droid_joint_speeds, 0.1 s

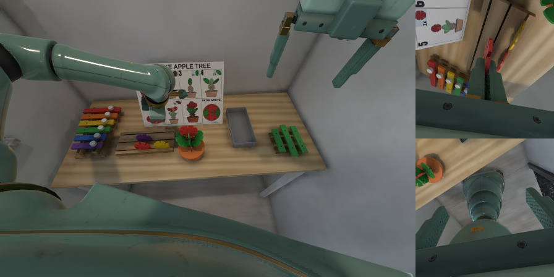R joints 128 28 -97 102 -97 113 -144, 400 -95 471, 0 0 -100, 0 -100 0, 110. L joints 99 50 -114 116 101 -106 40, 428 303 204, 13 37 -92, -88 -39 -28, 4. Torso joints 393. Base. Camera 115 18 636, 52 13 -84, 25 -97 0

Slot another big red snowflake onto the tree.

[0.00, 0.00, 0.00, -0.01, 0.00, 0.00, -0.01, 0.00, 0.48, -1.08, -0.54, 0.44, 0.76, -0.67, 1.90, 1.00, 0.000, 0.000, 0.000, 0.00]
